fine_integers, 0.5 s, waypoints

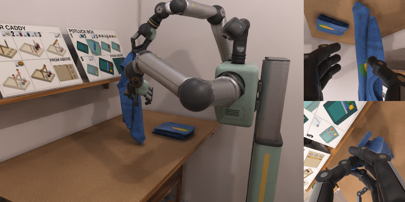R 554 56 1303, 60 -3 -80, -66 -58 -48, 0, tips 0 -5 144, 23 -1 144, 0 11 149, -23 -5 144. L 457 214 1092, 21 -76 -62, 96 26 0, 51, tips 0 35 145, 23 -34 147, 0 -34 147, -23 -33 147. Base. Camera -13 1365 1363, 33 -92 -22, -94 -34 4
55441,5589,130289,-24358,12748,-8377,0,0,-452,14436,2303,-142,14362,0,1091,14939,-2303,-462,14363,45692,21449,109226,14131,18530,-6917,5091,0,3506,14514,2303,-3351,14680,0,-3356,14666,-2303,-3331,14680,0,0,0

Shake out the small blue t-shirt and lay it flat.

55709,5215,130318,-27206,8914,-9570,0,0,724,13812,2303,-173,14345,0,-450,14318,-2303,-504,14296,45726,21452,109213,14131,18531,-6920,5053,0,3549,14507,2303,-3362,14672,0,-3366,14658,-2303,-3301,14677,3,-1,-1
